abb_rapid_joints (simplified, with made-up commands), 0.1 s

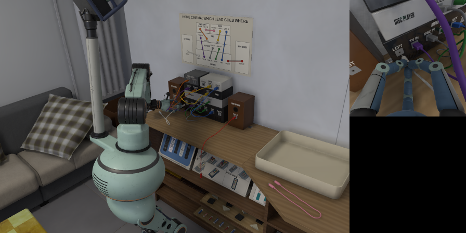R joints -44 71 74 78 -70 102, 591 314 62, 87 -40 -29, -48 -58 -66, 2, tips 0 -10 146, 8 4 140, -6 5 140. Torso joints 277. Base. Camera -712 -991 923, 61 65 -45, 70 -71 -7
MoveAbsJ [-44.3,70.5,74.5,77.6,-70.0,102.0], v10, fine, tool0;
g_MoveTo 2.2;
Set_thumb [0.0,-9.7,146.4];
Set_index [8.4,4.5,139.7];
Set_middle [-6.4,4.8,139.7];
Set_torso [276.8];
Set_base [0.0,0.0,0.0];

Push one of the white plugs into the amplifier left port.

MoveAbsJ [-44.3,70.4,74.5,77.6,-69.9,102.0], v10, fine, tool0;
g_MoveTo 0.0;
Set_thumb [0.0,-9.2,146.3];
Set_index [-2.0,1.9,133.1];
Set_middle [3.5,2.9,133.9];
